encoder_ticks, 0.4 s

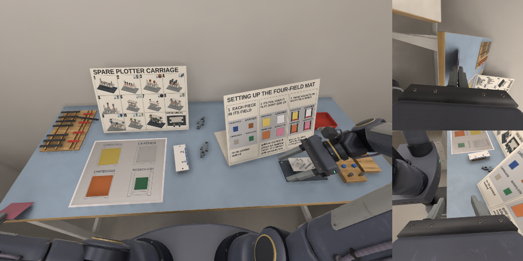R joints 14 7 -30 110 22 85 39, 294 -305 170, -1 73 -68, 100 0 -1, 65. L joints 78 29 -19 98 74 70 -54, 225 629 45, 82 0 -58, 58 0 82, 2. Torso joints 515. Base. Head -3 50. Camera 48 -3 664, 64 -4 -77, -5 -100 0
2210,2123,1706,3298,2298,3014,2497,65,2939,2378,1832,3160,2893,2848,1436,2,515,0,0,2048,2013,2616

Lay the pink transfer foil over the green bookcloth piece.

2210,2123,1706,3298,2298,3014,2497,65,2886,2294,1834,3182,2837,2841,1505,6,515,0,0,2048,2013,2616
